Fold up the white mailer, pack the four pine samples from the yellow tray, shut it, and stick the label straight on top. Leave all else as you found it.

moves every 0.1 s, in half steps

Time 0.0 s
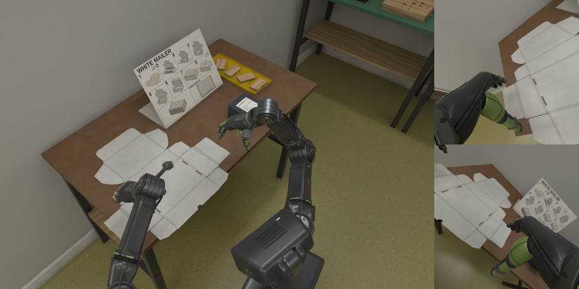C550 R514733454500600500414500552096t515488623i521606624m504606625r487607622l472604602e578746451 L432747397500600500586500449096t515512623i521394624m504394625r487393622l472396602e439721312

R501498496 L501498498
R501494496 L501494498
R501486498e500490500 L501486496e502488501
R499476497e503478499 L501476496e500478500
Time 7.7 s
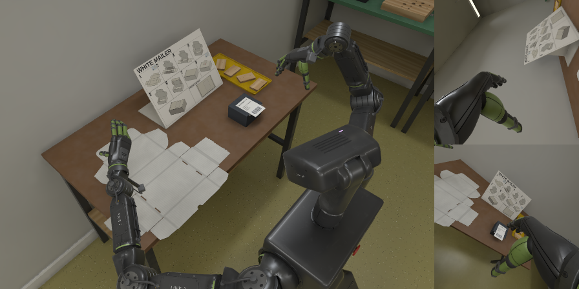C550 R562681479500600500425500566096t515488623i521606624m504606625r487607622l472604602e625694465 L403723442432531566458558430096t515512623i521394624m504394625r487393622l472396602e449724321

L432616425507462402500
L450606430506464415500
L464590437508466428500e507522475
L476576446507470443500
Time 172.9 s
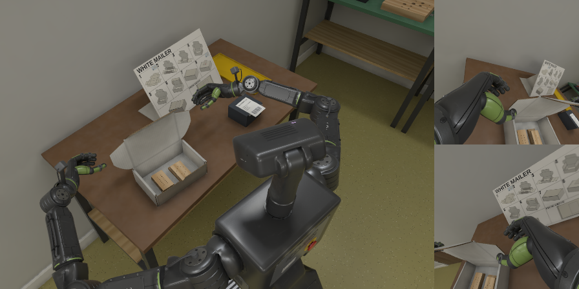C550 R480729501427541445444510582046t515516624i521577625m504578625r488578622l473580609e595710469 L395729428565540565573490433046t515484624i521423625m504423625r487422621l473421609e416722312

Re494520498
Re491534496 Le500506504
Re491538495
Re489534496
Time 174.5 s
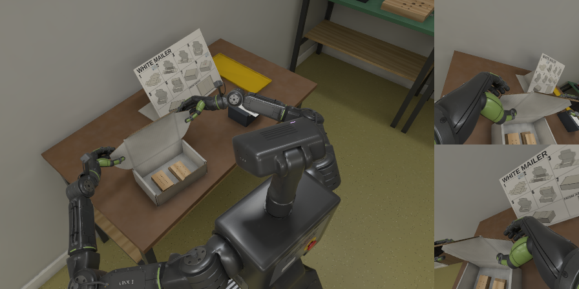C550 R464737491427541445444510582046t515516624i521577625m504578625r488578622l473580609e584724468 L407737441565540565573490433046t515484624i521423625m504423625r487422621l473421609e417726321

L504498500
hold
Rt500505500i500495500m500495500r500495500l500496500 Lt500495500i500505500m500504500r500505500l500505500
hold
Ri500495500m500495500r500495500l500496500 Lt500495500i500505500m500504500
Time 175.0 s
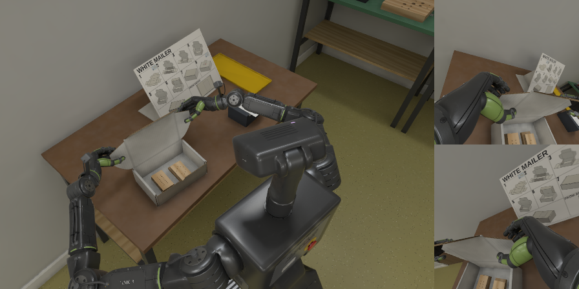C550 R464737491427541445444510582039t515520624i521574625m504574625r488574622l473577609e584724468 L407737441565540565574490433039t515481624i521427625m504426625r487426621l473424609e417726321

R503498499t500504500i500495500m500495500r500495500l499496500 Lt500496500i500505500m500504500r500504500l500505500
Rt500503500i500495500m500495500r500495500l499496500 Lt500496500i500504500m500504500r500504500l500505500
Rt500503500i500495500m500495500r500495500l500495500 Li500504500m500504500r500504500l500505500
Rt500504500i500495500m500495500r500495500l500495500 Lt500496500i500505500m500504500r500504500l500505500
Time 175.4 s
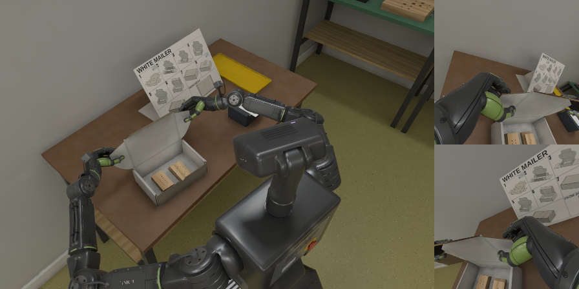C550 R464737491427541445444510582030t515523624i521568625m504568625r488568622l472573609e584725468 L407737441565540565573490433030t515476624i521432625m504430625r487430621l473430609e417726321

Rt500504500i500495500m500495500r500495500l500495500 Lt500496500m500504500r500504500l500505500
Rt500504500i500495500m500495500r500495500l500495500 Lt500496500i500505500m500504500r500504500l500505500
Rt500504500i500495500m500494500r500495500l500495500 Lt500496500i500505500m500504500r500504500l500505500
Rt500504500i500495500m500494500r500495500l500495500 Lt500496500i500505500m500504500r500504500l500505500
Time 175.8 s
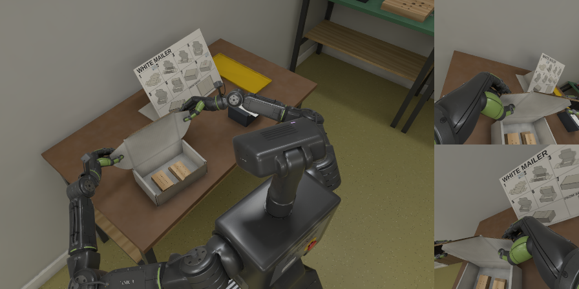C550 R464737491427541445444510582020t515528624i521562625m504562626r488562622l472567609e584725468 L407737441565540565573490433021t515472624i521437625m504435625r487435621l473436609e417726321

Rt500504500i500495500m500494500r500495500l500495500 Lt500496500i500505500m500504500r500504500l500505500
Rt500504500i500495500m500494500r500495500l500495500 Lt500496500i500505500m500504500r500504500l500505500
Rt500505500i500495500m500494500r500495500l500495500 Lt500496500i500505500m500504500r500504500l500505500
Rt500505500i500495500m500494500r500495500l500495500 Lt500496500i500505500m500504500r500504500l500505500
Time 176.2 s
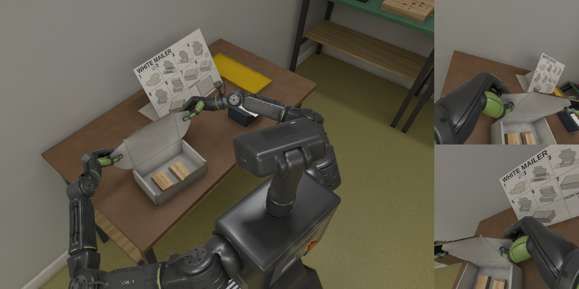C550 R464737491427541445444510582008t516532624i521556626m504555626r488556622l472560609e584725467 L407737441565540565574490433011t516467624i521443625m504440625r487440621l473442609e417726321

Rt499505500i500494500r500495500l500495500 Lt499496500i500505500m500504500r500504500l500505500
Rt499505500r500496500l500495500 Lt499496500i500505500m500504500r500504500l500504500
Rt500501499i500498499r500494500l500492500 Lt500495500m500504500r500504500
Rt501505498i500498498m500497498l500493500 Lt500500499m500504500r500504500l500501500
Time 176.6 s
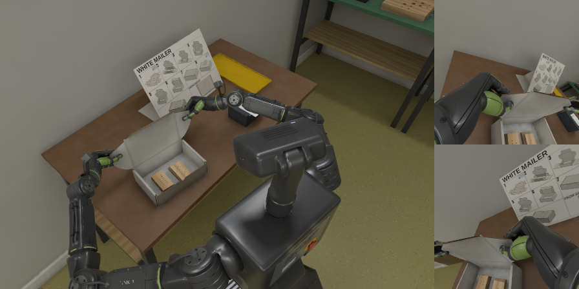C550 R464737491427541445444510582001t515536625i521551626m504552626r488552622l472554609e584724468 L407737441565540565573490433003t515464625i521448626m504445625r487445621l472446610e417726321

Rt501510497i500496498m500496498r500498499 Lt500500499m500504500r500504500
Rt501513496i500496498r500498499 Lt500496499i500503499m500499500r500507500l500501500
Lt501490498i499505498m500499499
Ri499495499 Lt501486497i499507498m500500499r501501500l500501499
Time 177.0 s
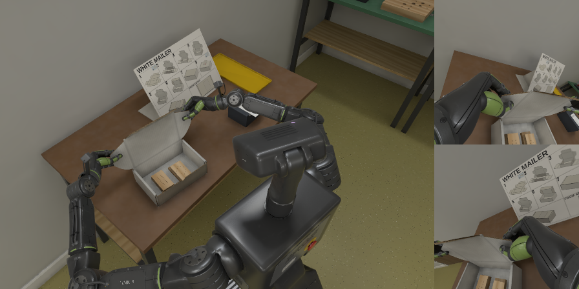C550 R464737491427541445444510582000t515536624i521550625m504550625r487550622l472550610e584725468 L407737441565540565574490433001t515464625i521449626m504446625r487450622l472447610e417726321

Rm500497498 Lt501486495i499507497r501503499l500502499
R503498499500502500500i499495498 L503498497497496501500t501487496
R505498491498514499500r501498499 L507498492497484501500i499508497r501504498l501500500
R510498485498528499500 L513498488500472500500r501504498l501500500
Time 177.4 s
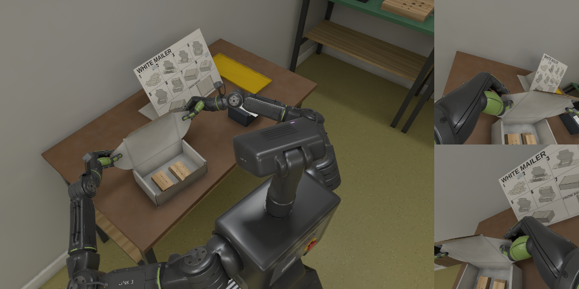C550 R465737491425541448447510584000t515536624i521550625m503550625r487550622l472550610e585724468 L408737441561541568577490437000t515462624i521449626m504447624r487449622l472448609e417725319

R512498479500534500500e526506495 L518498486500468500500
R511496476500534500500 L520498486501466498500
R508496479498536499500 L519498488501464498500
R503496480499538502500 L520498493501464498500
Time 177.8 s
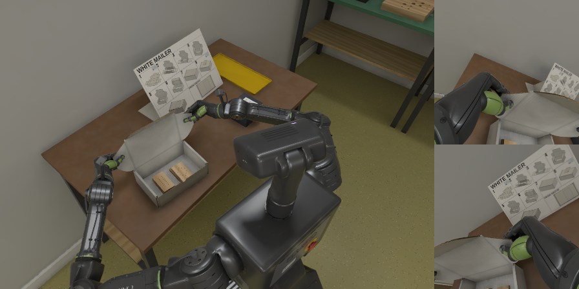C550 R467737488415541469470510595000t515536624i521550625m503550625r488550622l472550610e590727466 L410737438542541581590491458000t515462625i521449626m504447624r487449622l473447609e418726313

R501496479499538502500 L521498495501462498500e516540515
R500496477497538501500 L523496496501462498500
R498496476497538501500 L525496497501462498500
R497496475499538502500 L526498499501462498500l499500500
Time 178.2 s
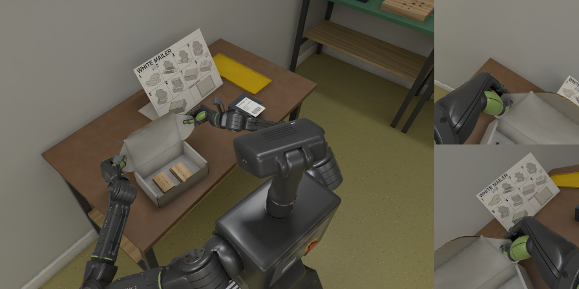C550 R467736485409541494498509600000t515537624i521550625m503550625r488550622l472550610e585737462 L413736437518541589598491484000t515462624i521449626m504447624r487449622l473447609e421734317

R497496475499532502500 L525498501501468498500
R495496474497522501500t501510497m501498500l499499500 L522498504501476498500t501490497i500507498r501503498l499500500
R494496476498518499500t501504499i500498499m500499500r500499500l499500500e462514494 L523498507501482498500t501495499i500503499r500502499
R492496476500516500500t500499500i500501500m500500499r500501500l500501500e462510494 L524498505501484498500t500501500i499500500m500499500r500499500l501500500
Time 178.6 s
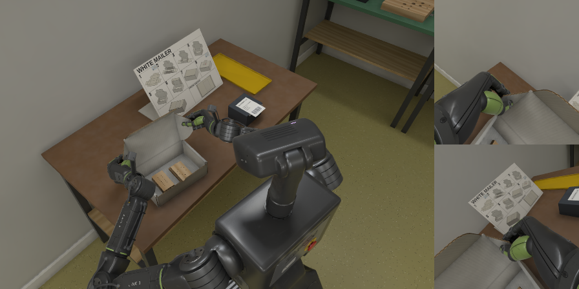C550 R467736482409541512517510598000t515537624i521551625m504551625r488550622l472549610e577742460 L416736437501541591599491504000t515462625i521448626m504447624r487449622l472447609e425741325

R490496475499512502500t500497500i500502500m499502499r500503500l500503500 L524498505500488500500t500503500i499498500m500497500r500498500l501497500
R488498476497510501500t500496500i500503500m500504500r500505500l500505500 L523498507500490500500t500505500i500496500m500495500r500495500l500495500
R487500478498508499500m500503500r500504500 L524498511501492498500i500497500l500495500
R486498480501506498500t500499500r500502500l500503500 L523498513499494497500t500501500i500501499m500499500r500498500l500498500
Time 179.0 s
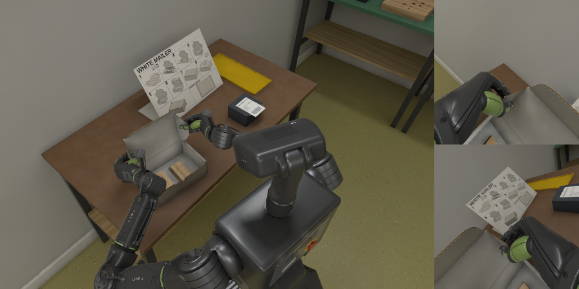C550 R465736478410540519525510596008t515533624i521557626m503555625r488554622l472553609e570744458 L420735438493540591599490512009t515466625i521442627m504442624r487444622l473443609e427743331

R486498482500504500500i500504499m500506500r500508500l502507500 L520500514498496499500t500502500i500495499m500496501r500494500l500494500
R483500483500502500500i500504499m501507500r500507500l501509500 L518500513500496500500t500501500i501496498m500495501r500494500
R486500486l501507500 L513500511i501497497m500496501
R492498493498500499500i500500499m501504500l499505500 Lr500498500
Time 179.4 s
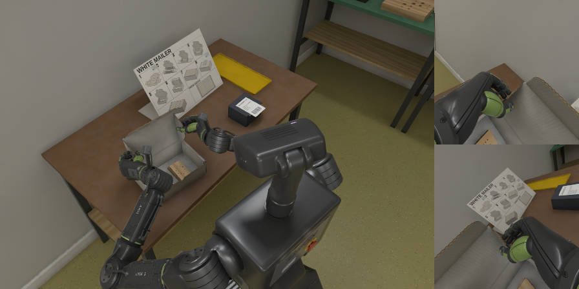C550 R463736475411540522528509595015t515533624i521564626m504562625r488561622l473562609e565746456 L423735441490540591598490516016t515467625i521435626m504437626r487438622l473438609e429745336

Rl499502500 L506500502i500503498
Ri500496499m501500500 Li500504499
R500500496m500498500 Li500504499m499501499
Ri500494499m500497500 Li500505499
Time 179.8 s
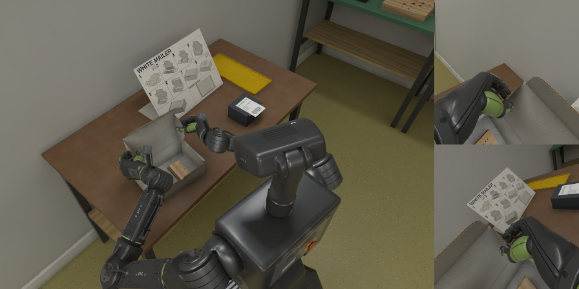C550 R462735475411540522529510595016t515533624i521565625m505564625r488561622l472564609e565746456 L423735441489540591598490516016t515468625i521436624m504437626r487438622l473437609e429745336

Li500505500
Ri500494499m500497500 Li500506500
Ri500497499m500499499
Rt500503499m500498499r500496500l500495500 Lm501502501
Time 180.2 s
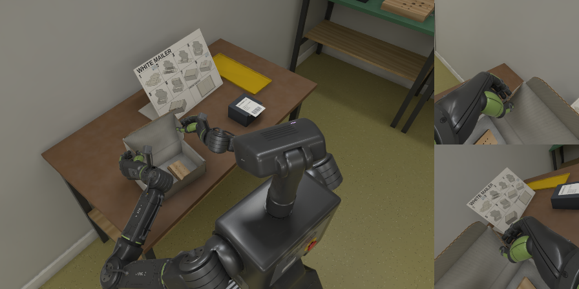C550 R463736475411540523529510595014t515533624i521563625m504562626r488561622l472564609e565746456 L423735441489540591598490516015t515468625i521438625m503438625r487438622l473437609e429745336

R505498498500494496500i500498499m500499499r500497500l500497500 L500498494496506500500t500508500i499496500m501493501r500492500l500491500e488488491
R528494504500478489500t500501500i500499500m500500501r500499500l501500500 L491494473487522500500i499494500
R551490513500462483500t500496500i500502500m500503500r500505500l500506500e594456533 L481490454483538500500i499493500m500493500
R559490520499454485500t500493501i500504501m500505501r500507500l500508500e616442533 L473488447485546501500t500507500i500490500m500493500r500493500l500493500
